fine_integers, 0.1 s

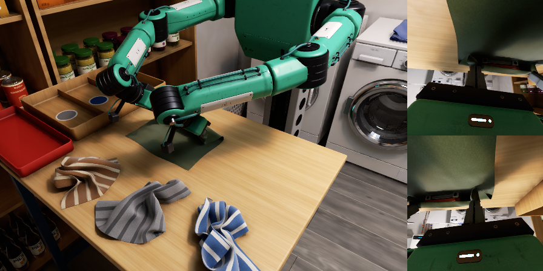R 650 -70 48, -67 10 -74, -2 -99 -12, 2. L 651 100 48, -67 -10 -74, 7 -99 7, 2. Base. Camera 1194 588 551, -61 -54 -58, -66 75 -1
65008,-7012,4779,-28223,-434,10866,219,65127,9954,4841,28425,568,-10985,220,0,0,0

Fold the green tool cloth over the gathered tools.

65240,-7061,4482,-28221,-436,10866,536,65361,10017,4643,28431,571,-10987,530,0,0,0
